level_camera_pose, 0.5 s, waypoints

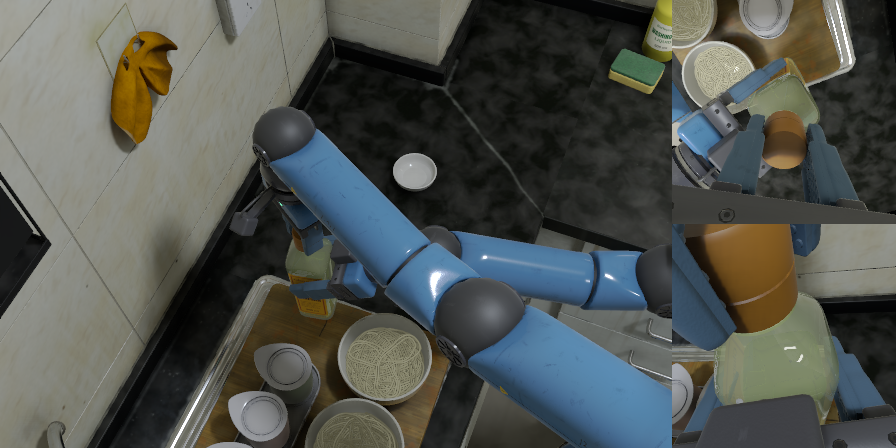R -119 1118 611, -84 50 20, 23 0 97, 66. L -113 1012 609, 1 100 0, -56 1 83, 34. Camera 1358, -6 85 52, 100 7 0
R470779403416550520523500597066 L472753402501600500444501583034

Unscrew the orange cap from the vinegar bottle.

R470779403421550535540500592056 L472753402501600500400501492000
